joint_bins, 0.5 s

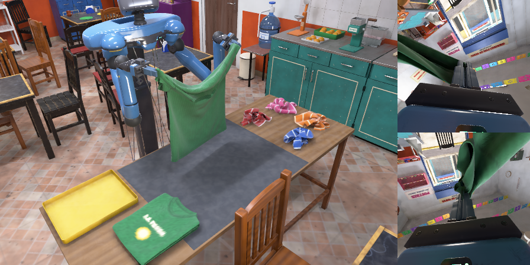R joints 19 46 143 35 -99 5, 555 -246 1438, 96 27 -3, -27 96 0, 5. L joints 29 43 140 43 -89 -38, 557 301 1438, 97 -25 4, 17 75 64, 7. Torso joints 689. Base. Camera 1698 -931 1981, -64 52 -56, 65 76 -3

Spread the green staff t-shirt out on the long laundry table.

128 128 128 128 128 128 11 128 128 128 128 128 128 19 92 128 128 128
